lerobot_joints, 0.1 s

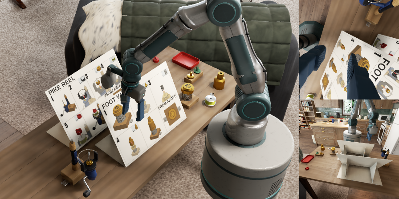R joints -40 18 119 -4 37 120, 396 298 269, 10 3 -99, 97 22 10, 54. Torso joints 263. Base. Camera -522 1134 1410, 52 -55 -66, -70 -71 3
{"j1.pos": -40.4, "j2.pos": 17.5, "j3.pos": 119.4, "j4.pos": -3.9, "j5.pos": 37.5, "j6.pos": 120.4, "grip.pos": 59, "t1.pos": 262.8, "forward.pos": 0.0, "left.pos": 0.0, "turn_left.pos": 0.0}

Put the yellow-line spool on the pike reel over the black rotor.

{"j1.pos": -33.3, "j2.pos": 14.8, "j3.pos": 127.1, "j4.pos": -3.3, "j5.pos": 32.9, "j6.pos": 112.0, "grip.pos": 64, "t1.pos": 262.8, "forward.pos": 0.0, "left.pos": 0.0, "turn_left.pos": 0.0}
